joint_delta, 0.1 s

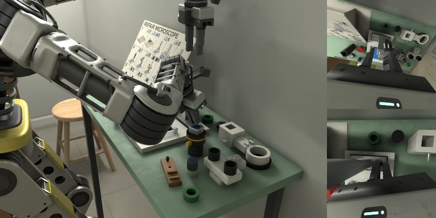R joints 53 42 -71 106 44 -70 43, 490 -137 44, 42 15 -89, 34 -94 0, 8. L joints 103 -13 -96 44 -75 93 -119, 505 -91 251, 0 0 -100, 8 -100 0, 40. Torso joints 404. Base. Camera 78 -847 484, 36 82 -44, 92 -40 -1

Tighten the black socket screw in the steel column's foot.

R500500500500500500501492 L500500500501500500500500 B500500500
